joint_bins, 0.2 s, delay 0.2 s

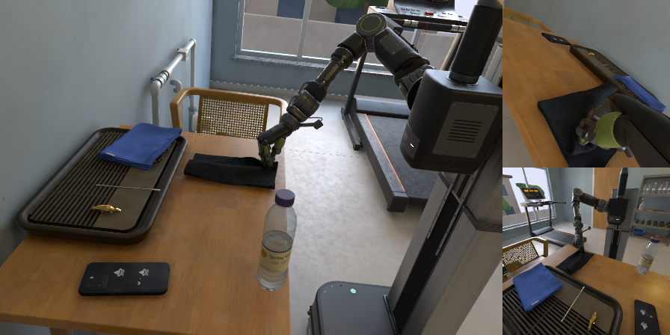R joints 139 56 9 120 -136 -5 75, 459 -133 36, 0 23 -97, 92 38 9, 0, tips 14 46 112, 25 50 109, 6 55 115, -12 48 55, -26 45 51. Torso joints 699. Camera 511 864 621, 0 -85 -52, -99 -6 9

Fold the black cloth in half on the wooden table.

114 137 130 113 125 161 133 0 128 128 128 128 128 128 128 128 128 128 128 128 128 128 128 128
